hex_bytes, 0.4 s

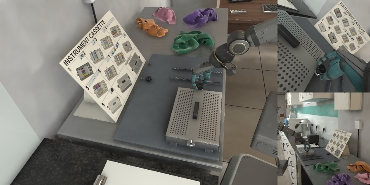R 177 580 657, 0 100 0, -95 0 30, 7, tips -2 25 105, 27 50 104, 5 38 58. Base. Camera 642, -7 67 74, 99 11 0

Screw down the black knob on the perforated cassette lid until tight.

800800800800800800FFF85E82B8067C57C47EC800800800800800800
